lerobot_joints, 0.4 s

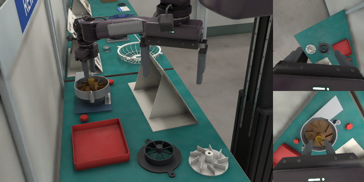R joints 18 4 16 70 56 -89 149, 480 -406 932, -1 0 -100, -67 -74 0, 38. L joints 130 62 -124 136 -79 14 -145, 344 237 1208, 0 0 -100, 82 -57 0, 110. Torso joints 946. Base. Camera 562 795 1514, -20 -84 -50, -97 26 -4
{"right_j1.pos": 18.4, "right_j2.pos": 4.2, "right_j3.pos": 16.5, "right_j4.pos": 70.2, "right_j5.pos": 55.7, "right_j6.pos": -88.7, "right_j7.pos": 149.4, "right_grip.pos": 35, "left_j1.pos": 130.2, "left_j2.pos": 62.2, "left_j3.pos": -123.7, "left_j4.pos": 136.3, "left_j5.pos": -79.0, "left_j6.pos": 13.9, "left_j7.pos": -144.9, "left_grip.pos": 100, "t1.pos": 945.9, "forward.pos": 0.0, "left.pos": 0.0, "turn_left.pos": 0.0}

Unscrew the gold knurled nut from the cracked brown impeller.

{"right_j1.pos": 18.9, "right_j2.pos": 2.6, "right_j3.pos": 19.0, "right_j4.pos": 68.5, "right_j5.pos": 54.3, "right_j6.pos": -85.5, "right_j7.pos": 148.9, "right_grip.pos": 35, "left_j1.pos": 130.1, "left_j2.pos": 62.2, "left_j3.pos": -123.8, "left_j4.pos": 136.2, "left_j5.pos": -79.0, "left_j6.pos": 13.9, "left_j7.pos": -145.0, "left_grip.pos": 100, "t1.pos": 945.9, "forward.pos": -0.1, "left.pos": 0.1, "turn_left.pos": 0.0}
